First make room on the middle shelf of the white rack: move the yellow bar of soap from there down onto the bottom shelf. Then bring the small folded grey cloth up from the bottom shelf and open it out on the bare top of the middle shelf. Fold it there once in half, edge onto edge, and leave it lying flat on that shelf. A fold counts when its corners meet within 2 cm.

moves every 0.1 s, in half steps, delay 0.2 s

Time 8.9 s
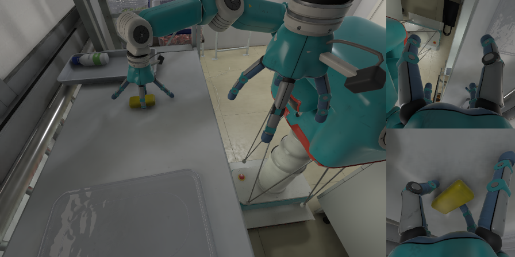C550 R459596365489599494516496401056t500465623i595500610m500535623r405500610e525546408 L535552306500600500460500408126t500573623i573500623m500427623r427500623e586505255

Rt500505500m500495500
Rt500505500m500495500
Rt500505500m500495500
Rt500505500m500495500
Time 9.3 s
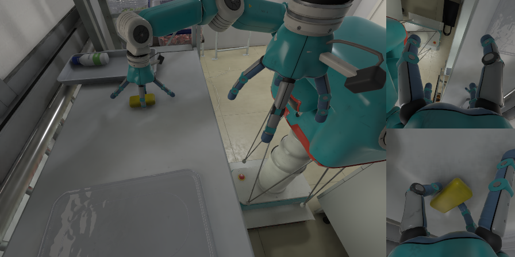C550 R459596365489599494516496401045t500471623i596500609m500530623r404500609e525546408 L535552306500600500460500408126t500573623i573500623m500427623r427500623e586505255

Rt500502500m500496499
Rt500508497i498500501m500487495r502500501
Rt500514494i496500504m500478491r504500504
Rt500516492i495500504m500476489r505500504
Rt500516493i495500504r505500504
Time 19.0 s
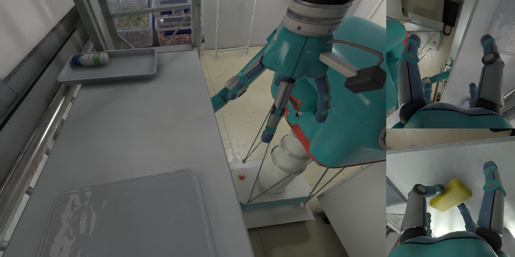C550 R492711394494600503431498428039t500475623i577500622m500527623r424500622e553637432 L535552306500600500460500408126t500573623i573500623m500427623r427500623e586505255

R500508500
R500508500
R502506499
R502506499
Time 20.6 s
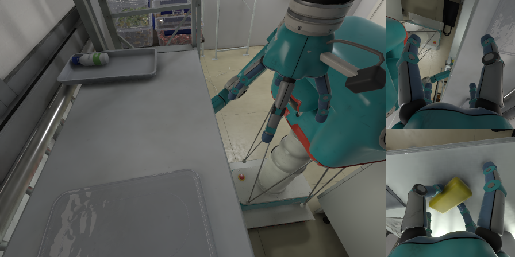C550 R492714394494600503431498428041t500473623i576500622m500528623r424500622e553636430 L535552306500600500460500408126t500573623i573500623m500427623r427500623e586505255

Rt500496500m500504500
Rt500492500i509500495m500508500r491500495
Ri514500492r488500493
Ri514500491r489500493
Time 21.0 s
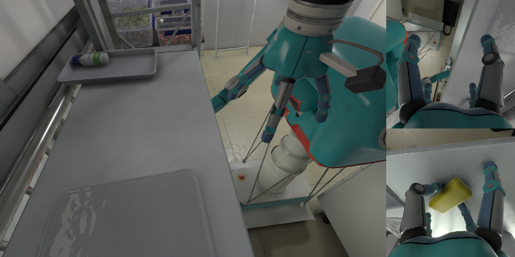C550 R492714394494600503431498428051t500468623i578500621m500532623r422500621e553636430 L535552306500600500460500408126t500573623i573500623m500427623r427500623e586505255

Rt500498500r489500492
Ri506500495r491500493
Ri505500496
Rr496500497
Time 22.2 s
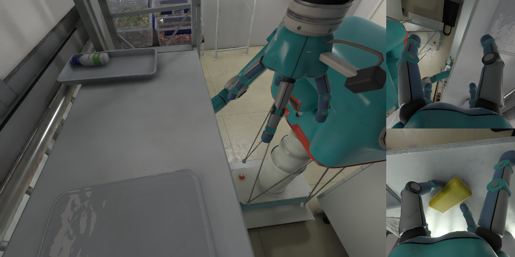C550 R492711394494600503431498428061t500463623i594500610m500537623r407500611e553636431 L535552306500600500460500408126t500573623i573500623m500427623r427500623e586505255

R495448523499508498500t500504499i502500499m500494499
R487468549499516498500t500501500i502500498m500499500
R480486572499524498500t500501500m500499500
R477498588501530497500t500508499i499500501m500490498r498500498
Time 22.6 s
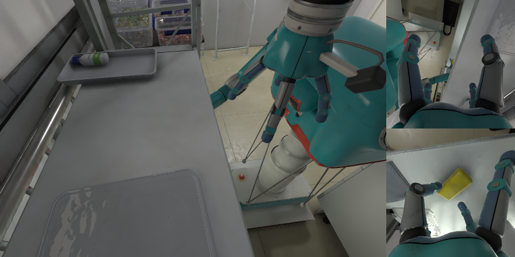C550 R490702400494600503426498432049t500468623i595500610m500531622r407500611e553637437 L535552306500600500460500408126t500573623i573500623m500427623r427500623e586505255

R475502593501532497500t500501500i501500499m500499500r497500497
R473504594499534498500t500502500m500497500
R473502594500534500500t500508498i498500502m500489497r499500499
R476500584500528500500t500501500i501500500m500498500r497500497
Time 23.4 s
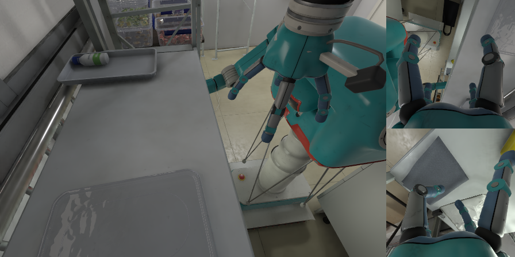C550 R480704436499600505405501470029t500478621i593500612m500520621r409500613e549632449 L535552306500600500460500408126t500573623i573500623m500427623r427500623e586505255

Rt500498501i502500498m500503501
hold
Rr496500497
R502500499
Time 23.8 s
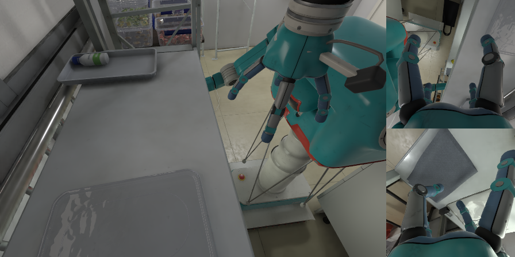C550 R479704439500600505404501473039t500474623i595500609m500526623r410500614e548631450 L535552306500600500460500408126t500573623i573500623m500427623r427500623e586505255

R501512502
R499524504498500501500r497500497
R500530506r497500497
R498530507r497500497
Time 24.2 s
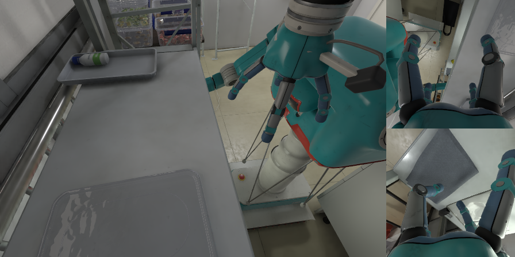C550 R479707439500600504404501473039t500473623i596500609m500526623r407500611e547631449 L535552306500600500460500408126t500573623i573500623m500427623r427500623e586505255

R497524505
R501516502498500501500
R501506502
hold
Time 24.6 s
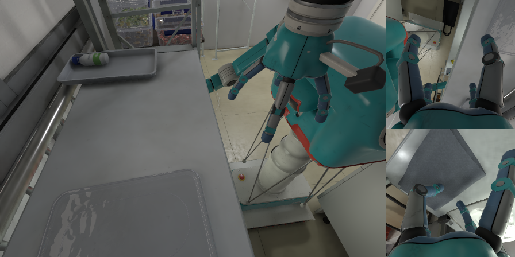C550 R479714440499600503404500473039t500473623i596500609m500526623r407500611e544629445 L535552306500600500460500408126t500573623i573500623m500427623r427500623e586505255

hold
R502498499
hold
hold
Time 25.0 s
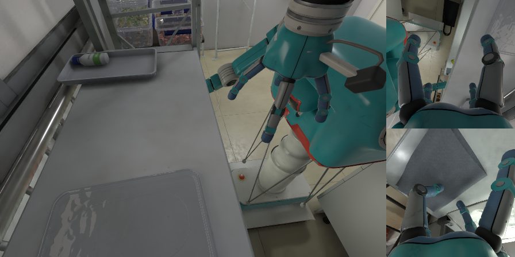C550 R479714440499600503404500473039t500473623i596500609m500526623r407500611e544629445 L535552306500600500460500408126t500573623i573500623m500427623r427500623e586505255

hold
R500498500
hold
hold
hold
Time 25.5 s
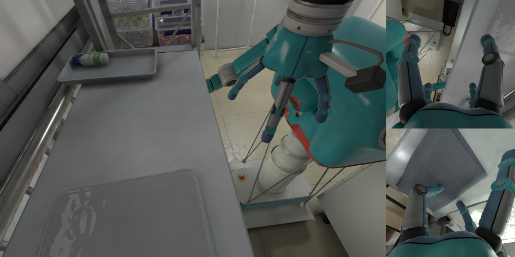C550 R479714440499600503404500473039t500473623i596500609m500526623r407500611e544628445 L535552306500600500460500408126t500573623i573500623m500427623r427500623e586505255

R500498500
R500500500
R500502500
R503504501
R503502501
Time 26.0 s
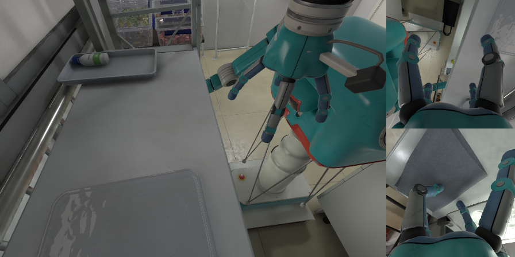C550 R479715440499600503404500473039t500473623i596500609m500526623r407500611e543628444 L535552306500600500460500408126t500573623i573500623m500427623r427500623e586505255

R500502500
R500504500
hold
hold
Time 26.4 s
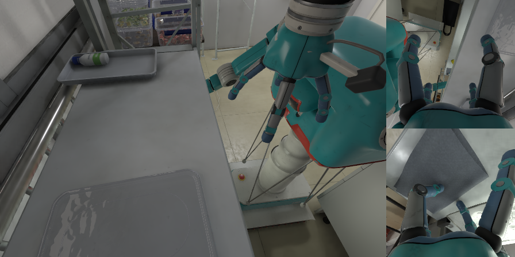C550 R478715440499600503404500473039t500474623i596500609m500526623r407500611e542627443 L535552306500600500460500408126t500573623i573500623m500427623r427500623e586505255

Rt500499501
R504502501t500501500m500498499r497500497
Rt500506498i498500502m500490497r498500498
R503502501500502500500t500512496i495500504m500482493r501500501
Rt500500501i501500499m500501501r496500497
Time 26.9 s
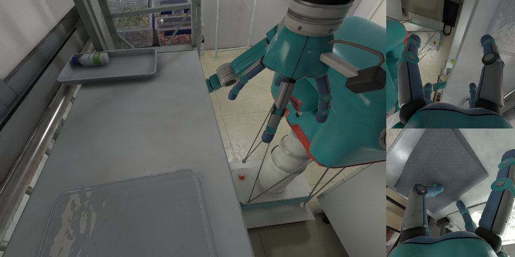C550 R478715440500600503404501473037t500475623i596500609m500525623r407500611e543627443 L535552306500600500460500408126t500573623i573500623m500427623r427500623e586505255

R502502499500500500500t500501500i501500499m500498500r497500497
Rt500505498i497500502m500493497r499500499
R503502501t500507497i495500504m500487494r504500503
Rt500504499i495500504m500492497r505500504
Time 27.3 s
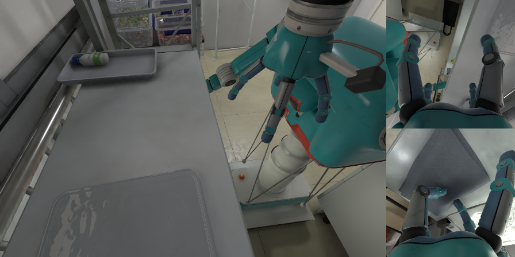C550 R479716440500600503403501474019t500483620i594500610m500516620r408500612e542627443 L535552306500600500460500408126t500573623i573500623m500427623r427500623e586505255

R500500500t500499502i495500504m500500501r504500503
Rt500497503i494500504m500504504r502500502
R502502499t500496503i494500504m500505504
Rt500497503m500504503r499500499
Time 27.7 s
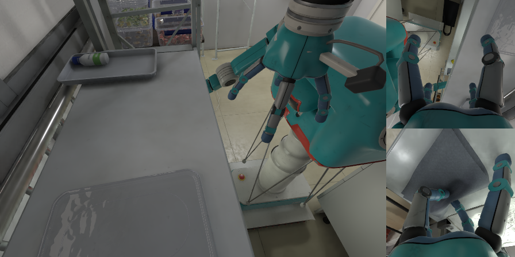C550 R478716440500600503403501474010t500487619i587500615m500510619r413500616e541626442 L535552306500600500460500408126t500573623i573500623m500427623r427500623e586505255

Ri499500501r497500497
Rt500496503i505500497m500505502r496500497
R504502501t500494503i510500493m500507502r492500493
Rt500493503i511500492m500508502r492500494
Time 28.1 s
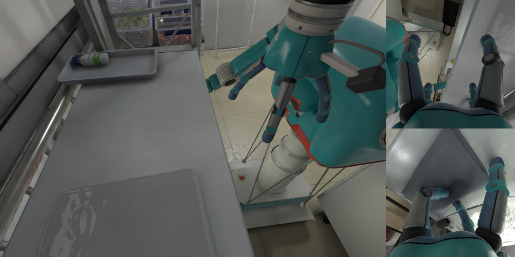C550 R478716440500600503404501474012t500487620i585500617m500512621r415500617e541626442 L535552306500600500460500408126t500573623i573500623m500427623r427500623e586505255

Rt500492503i506500495m500508502
R504504501t500492503i503500497m500507502
R504504501t500498502m500500501r495500495
Rt500504499i501500499m500491497r498500498
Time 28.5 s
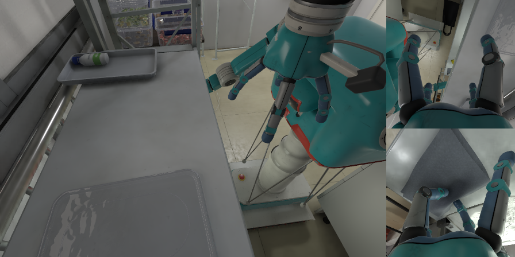C550 R478715440500600503404501474020t500484621i594500611m500518622r408500613e541626442 L535552306500600500460500408126t500573623i573500623m500427623r427500623e586505255

Rt500510496i499500501m500483492r501500501
R504502501t500511495i496500503m500481490r504500503
Rt500508496i495500504r504500503
R502498499i495500503m500492496r505500503
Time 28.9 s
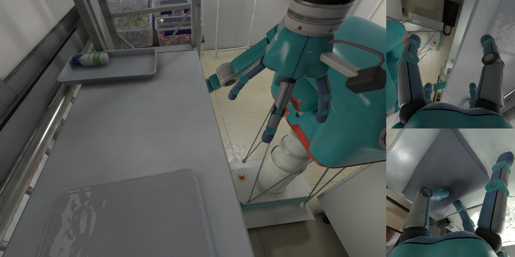C550 R479716440500600503403501474003t500491618i592500613m500507618r409500613e542626442 L535552306500600500460500408126t500573623i573500623m500427623r427500623e586505255

R503500501t500504498i495500503m500494497r505500504
R500502500t500503500i496500503m500495499r506500504
R500502500t500501501i494500503m500498501r506500503
Rt500500502i495500503m500501502r503500502
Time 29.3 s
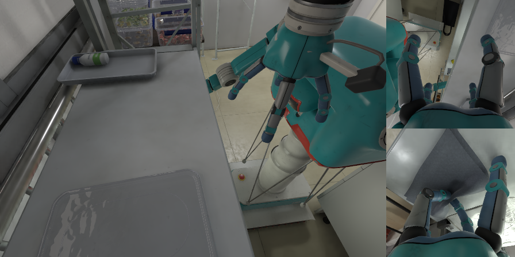C550 R479716440500600503403501474001t500491618i585500617m500506617r414500617e541626442 L535552306500600500460500408126t500573623i573500623m500427623r427500623e586505255

Ri498500501m500500501r502500501
Ri497500501m500501501r502500501
Rt500502500i499500500m500496498r499500499
Rt500506497i498500501m500490494r499500499
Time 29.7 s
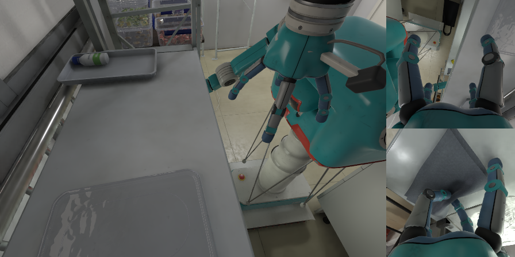C550 R478716440500600503404501474002t500493620i582500619m500508620r420500620e541626442 L535552306500600500460500408126t500573623i573500623m500427623r427500623e586505255

R504502501t500508496i496500502m500485491r501500500
Rt500509495i495500503r503500502
Rm500485491r504500502
Ri495500502r504500502
Ri496500502r502500501
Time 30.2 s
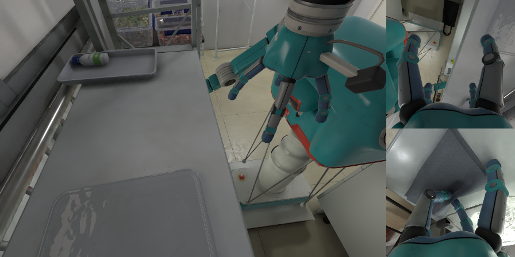C550 R478716440500600503404501474001t500493620i580500620m500507620r421500621e541626442 L535552306500600500460500408126t500573623i573500623m500427623r427500623e586505255

Rr502500501
Ri496500502
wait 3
R507488496
R516478490
R518470490m500485490
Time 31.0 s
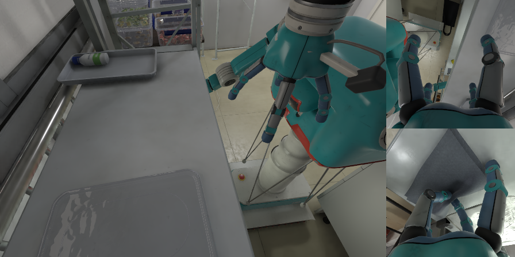C550 R479715439500600503403501474001t500493620i577500621m500507620r424500622e543627443 L535552306500600500460500408126t500573623i573500623m500427623r427500623e586505255

R520466489t500510494
R522464484503500501500
R532462481506500500500
R537458479508500499500
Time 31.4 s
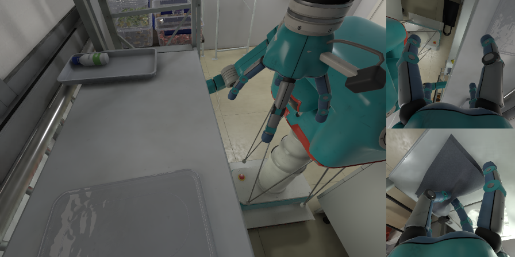C550 R483708437499600504403501474001t500493620i576500622m500507620r424500622e551633449 L535552306500600500460500408126t500573623i573500623m500427623r427500623e586505255

R541456478509500501500
R541456478509500501500
R541458478508500499500
R537460479506500500500
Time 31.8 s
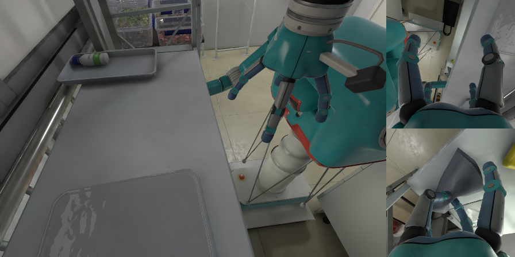C550 R491699432499599511403502474001t500493620i576500622m500507620r424500622e559638453 L535552306500600500460500408126t500573623i573500623m500427623r427500623e586505255

R532466483506498500500
R518480492
hold
R502498499
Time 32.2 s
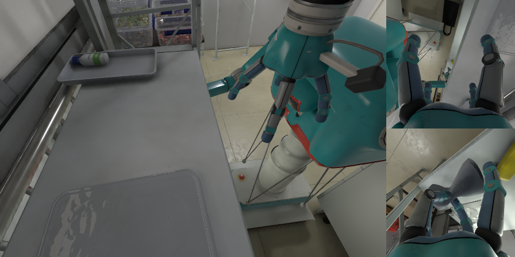C550 R497693429498599515404503473001t500493620i576500622m500507620r424500622e563640454 L535552306500600500460500408126t500573623i573500623m500427623r427500623e586505255

hold
hold
hold
R525498494498498507500
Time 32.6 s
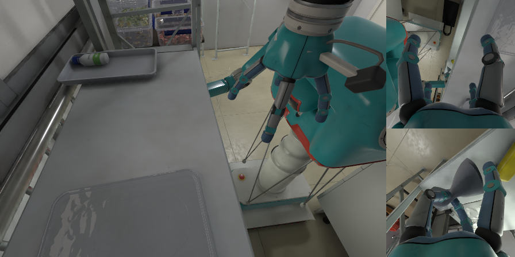C550 R498693429499599515404503473001t500493620i576500622m500507620r424500622e563640454 L535552306500600500460500408126t500573623i573500623m500427623r427500623e586505255

R551498487498496513500
R573498484498494520500
R587496481497492522500
R593498481496492525500
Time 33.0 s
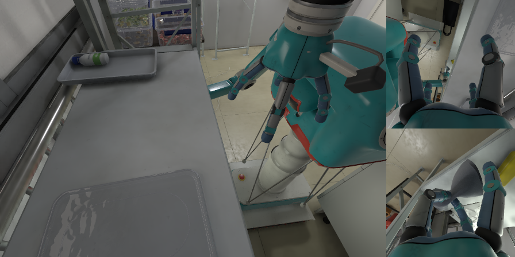C550 R507693427489598514405494471001t500493620i576500622m500507620r424500622e574644457 L535552306500600500460500408126t500573623i573500623m500427623r427500623e586505255

R595498481496492525500
R590498480498492524500
R584498480499492522500
R569500485498494518500
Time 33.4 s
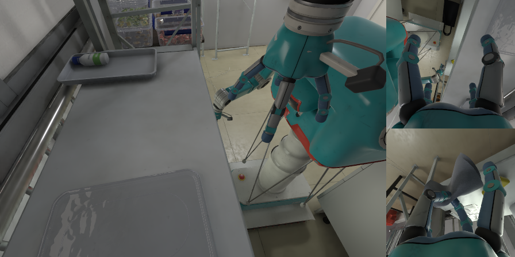C550 R526693422471595511409476465001t500493620i576500622m500507620r424500622e598646463 L535552306500600500460500408126t500573623i573500623m500427623r427500623e586505255

R553500488498494513500
R529498492498496507500
hold
hold
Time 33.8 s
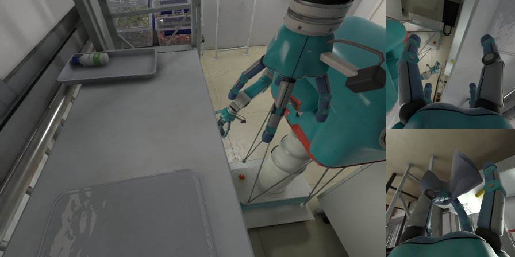C550 R538693420461592508414466462001t500493620i576500622m500507620r424500622e611645466 L535552306500600500460500408126t500573623i573500623m500427623r427500623e586505255

hold
hold
R502498499e480492522
Re448482547
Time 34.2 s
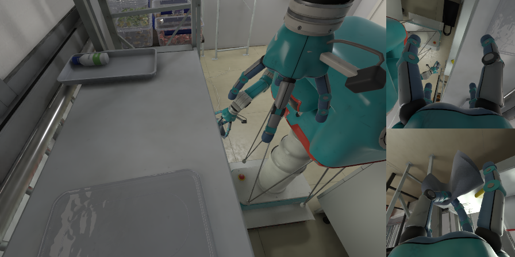C550 R538693420461592508414466462001t500493620i576500622m500507620r424500622e611645466 L535552306500600500460500408126t500573623i573500623m500427623r427500623e586505255

Re427472559
Re421468554
Re421464546
R503498501e420462538
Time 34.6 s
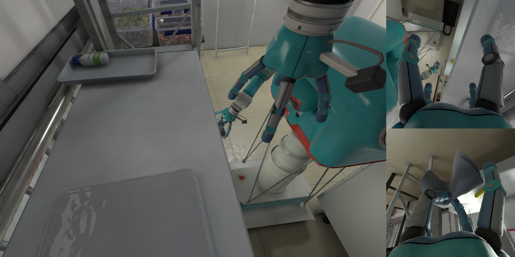C550 R538693419460591508414466462001t500493620i576500622m500507620r424500622e597639477 L535552306500600500460500408126t500573623i573500623m500427623r427500623e586505255

Re419460530
Re419460523
R500498500e420458514
R501498502e422456507
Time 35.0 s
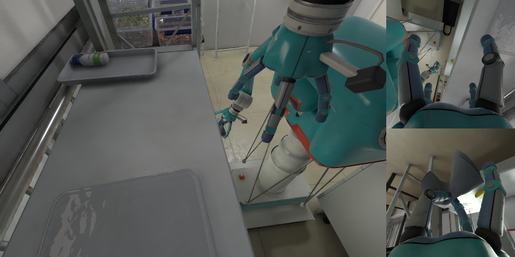C550 R538693419460591508414466462001t500493620i576500622m500507620r424500622e579631484 L535552306500600500460500408126t500573623i573500623m500427623r427500623e586505255

R501498502e424456500
Re426458493
Re428456488
R502498499499500498500e428456482
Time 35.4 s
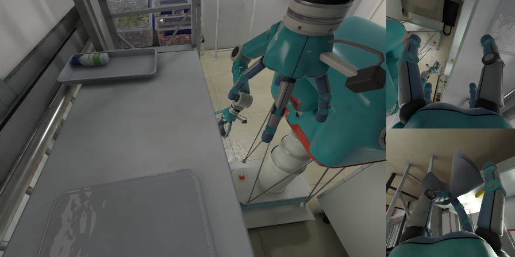C550 R538693419460591508414466462001t500493620i576500622m500507620r424500622e562622484 L535552306500600500460500408126t500573623i573500623m500427623r427500623e586505255

R501498502e433458478
Re459472484
hold
hold
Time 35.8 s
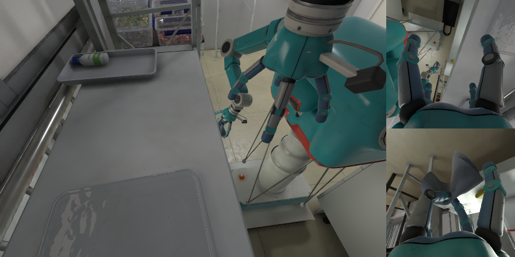C550 R537693420460591508414466462001t500493620i576500622m500507620r424500622e550613481 L535552306500600500460500408126t500573623i573500623m500427623r427500623e586505255

hold
hold
hold
hold
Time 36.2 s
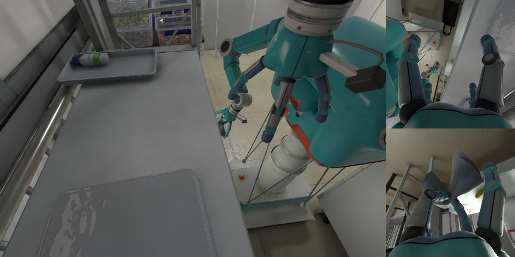C550 R538693420460591508414466462001t500493620i576500622m500507620r424500622e549613481 L535552306500600500460500408126t500573623i573500623m500427623r427500623e586505255

R496482508492500496500
R491466518484498491500
R486452526478496484500
R484444529475494481500
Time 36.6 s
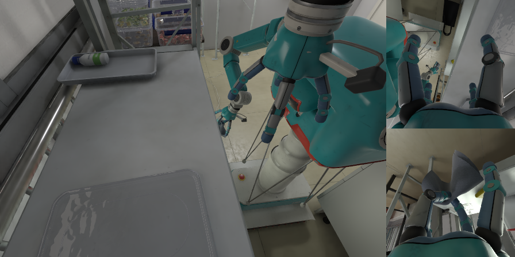C550 R537688422465594500413468464001t500493620i576500622m500507620r424500622e550608485 L535552306500600500460500408126t500573623i573500623m500427623r427500623e586505255

R482436529472494480500
R484430527470496481500
R487418519474496479500e516390535
R490406508477496476500
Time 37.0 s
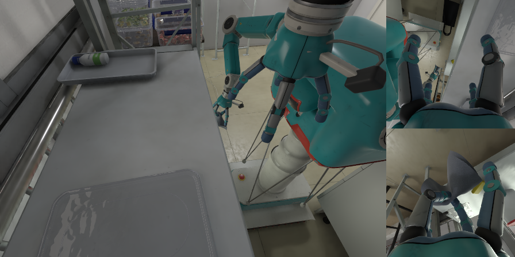C550 R533674428480596479410474466001t500493620i576500622m500507620r424500622e554587498 L535552306500600500460500408126t500573623i573500623m500427623r427500623e586505255

R495398491484496478500
R501398478491498480500
R506398473495498480500
R507398472499496479500
